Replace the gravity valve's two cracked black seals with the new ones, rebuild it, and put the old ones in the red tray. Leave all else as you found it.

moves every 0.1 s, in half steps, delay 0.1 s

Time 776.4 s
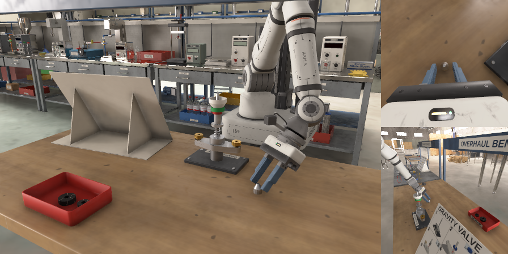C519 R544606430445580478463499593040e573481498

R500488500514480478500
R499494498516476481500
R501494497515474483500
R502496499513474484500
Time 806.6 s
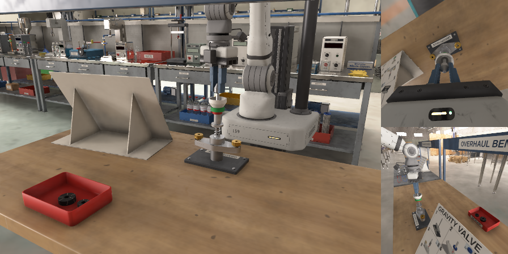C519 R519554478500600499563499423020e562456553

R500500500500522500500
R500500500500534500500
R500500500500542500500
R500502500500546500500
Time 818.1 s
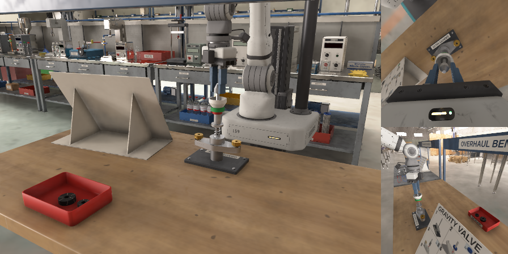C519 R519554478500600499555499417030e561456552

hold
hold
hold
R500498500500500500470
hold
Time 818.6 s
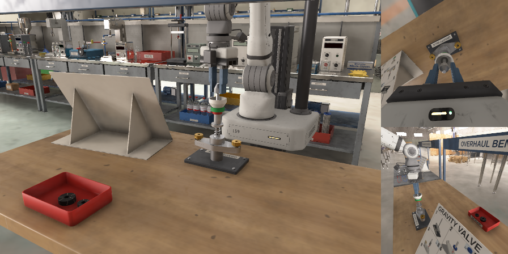C519 R519554478500600499563499423030e561456552

hold
hold
R500500500
hold
hold
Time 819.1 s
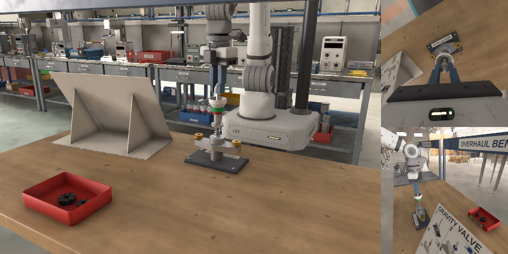C519 R519554478500600499564499423020e561456552

hold
R500500500500522500500
R500500500500546500500
R500500500500572500500
R500500500500590500500
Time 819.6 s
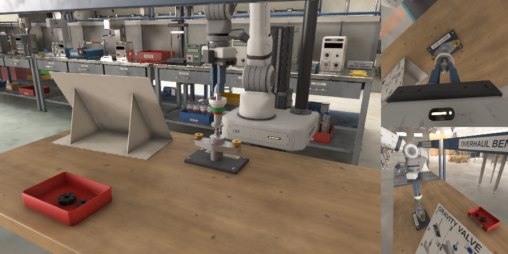C519 R519554478500600499551499414020e561456552

R500500500498600501500
R500500500498602501500
R502500499500602500500
R502500499500602500500
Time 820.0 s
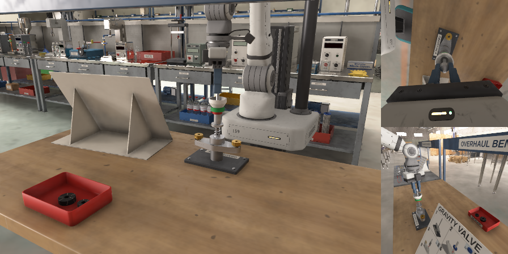C519 R519554479499600499475499403020e561456553

R502500499500604500500
R502500499500604500500
R502500499497602499500
R502500499498602501500
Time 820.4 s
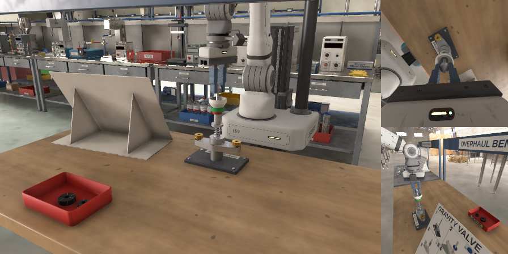C519 R520554479498600500416499446020e561456552

R500500500500602500500
R500500500500602500500
R500500500500604500500
R500500500500604500500
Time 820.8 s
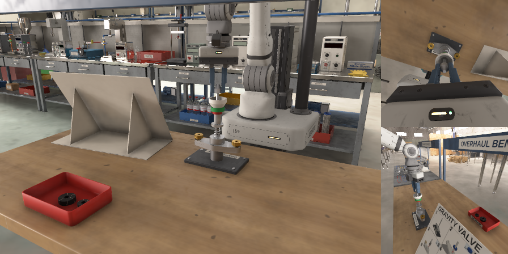C519 R521554479498600501401498516020e561456553

R499500498498602501500
R499502498498602501500
R499502498498604501500
R499502498500604500500
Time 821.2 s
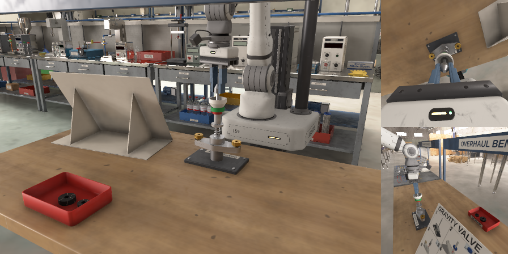C519 R521554479499600502439498579020e561456553

R499502498500602500500
R499502498500602500500
R499502498498602501500
R499502498498604501500
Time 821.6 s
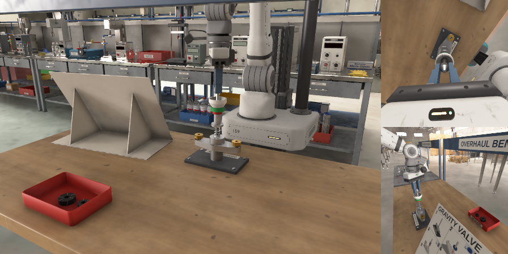C519 R521554478501600502508498600020e561456552

R499502498500604500500
R500502500500602500500
R500502500500602500500
R500502500500602500500
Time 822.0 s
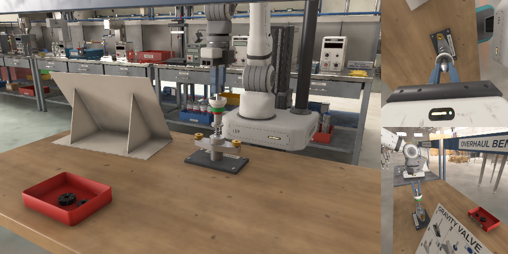C519 R521554477501600501574499568020e561456552

R500502500500604500500
R500502500500600500500
R500502500500582500500
R500502500500560500500
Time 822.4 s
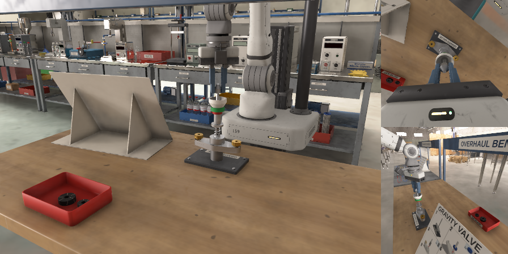C519 R520554477502600500600498502020e561456552

R500502500500532500500
R500502500500512500500
hold
hold
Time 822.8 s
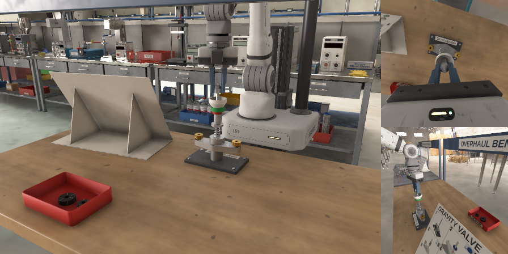C519 R520554477502600499598498481020e561456552

R500502500500498500515
R500502500500498500510
hold
hold
hold
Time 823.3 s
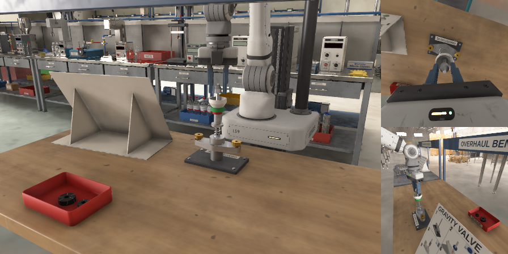C519 R520554477502600500598498481030e561456552

hold
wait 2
R500498500498478501500
R500498500498452501500
R500500500500424500500
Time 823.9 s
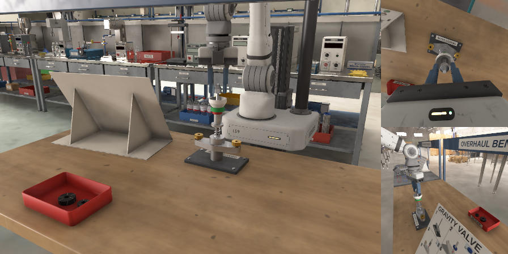C519 R520554477501600499599499487030e561456552

R500502500502404499500
R500500500500392500500
R500500500500390500500
R501500502500390500500
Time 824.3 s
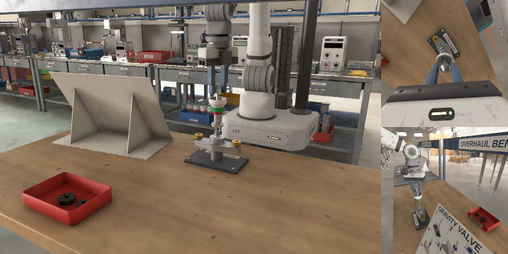C519 R520554477501600500581499558030e561456552

R500500500500390500500
R500498500500390500500
R500498500500390500500
R500500500500390500500
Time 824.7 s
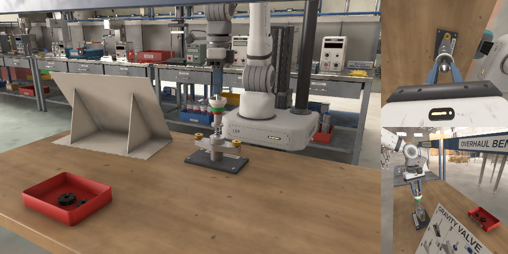C519 R521554478501600501516499599030e561456552

R500500500500390500500
R498500501500390500500
R500500500500390500500
R500500500500390500500
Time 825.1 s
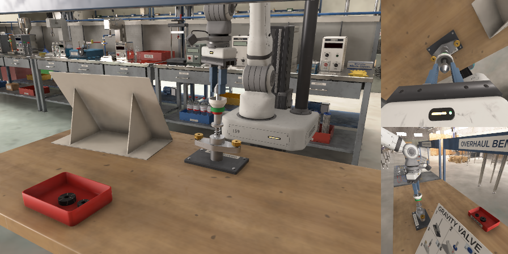C519 R521554478500600501440499580030e561456553

R500500500501390502500
R500500500501390502500
R500500500500390500500
R500500500500390500500
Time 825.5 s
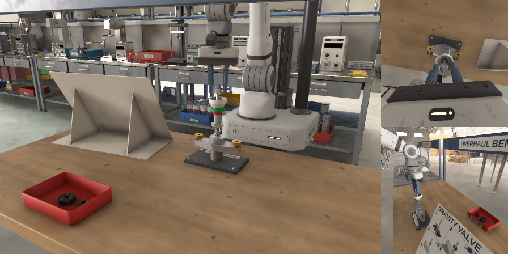C519 R521554479498600501401498513030e561456552

R501500502500390500500
R501500502500390500500
R500500500500390500500
R498500501500390500500
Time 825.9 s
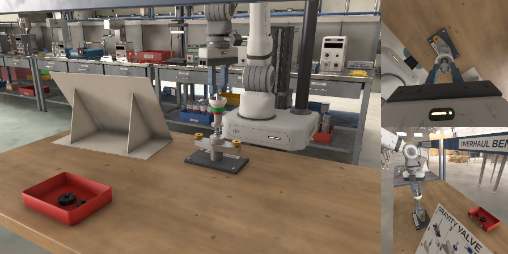C519 R520554479499600499421498438030e561456553

R500498500501390502500
R500498500501390502500
R500500500500390500500
R500500500500390500500
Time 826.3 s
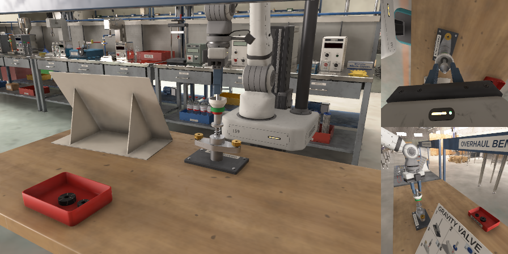C519 R519554479499600499489499401030e561456553

R500500500500392500500
R502500499500412500500
R500500500500436500500
R500500500500464500500
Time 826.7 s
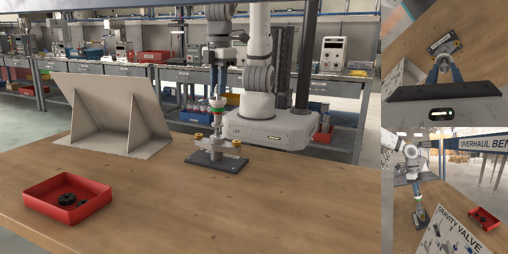C519 R519554478500600498555499417030e561456553

hold
hold
hold
R500500500500502500470
hold
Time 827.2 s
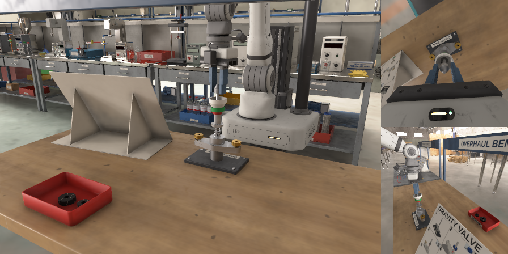C519 R519554478500600499564499423030e561456553

R500500500500500500500
hold
hold
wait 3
R500498500500520500500
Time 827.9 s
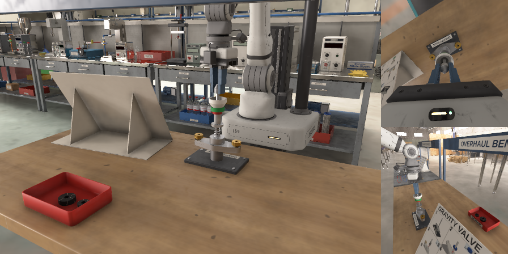C519 R519554478500600499563499423021e561456553

R500498500500544500500
R500498500500572500500
R500498500500592500500
R500498500500600500500
